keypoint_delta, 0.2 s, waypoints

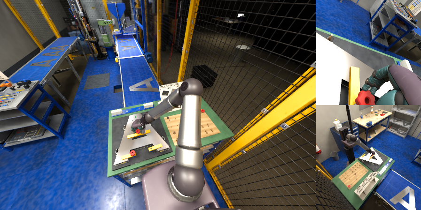R -165 781 446, 0 100 0, -98 0 18, 33, tips 15 22 124, 24 70 125, 6 71 125, -10 43 56, -22 42 51. Base. Camera 896, 0 72 69, 100 0 0

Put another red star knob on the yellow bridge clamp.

R501512502485499502516499497t504534488i498484495m500483494r500500500l500500500
